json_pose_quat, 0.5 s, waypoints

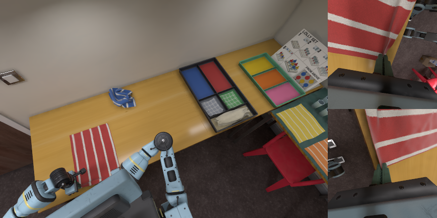R 392 -32 840, 41 0 -91, 91 0 41, 3. L 421 205 843, -14 0 -99, -99 0 14, 2. Base. Camera 185 -186 1943, 41 -22 -89, -41 -91 4
{"right": {"position": [0.392, -0.032, 0.840], "rotation": [0.146, 0.693, 0.691, 0.148], "gripper": 0.003}, "left": {"position": [0.421, 0.205, 0.843], "rotation": [0.049, 0.706, -0.704, -0.050], "gripper": 0.002}, "base": [0.000, 0.000, 0.000]}

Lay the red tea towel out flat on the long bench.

{"right": {"position": [0.399, -0.032, 0.842], "gripper": 0.018}, "left": {"position": [0.420, 0.204, 0.837], "rotation": [0.016, 0.705, -0.709, -0.014], "gripper": 0.000}}
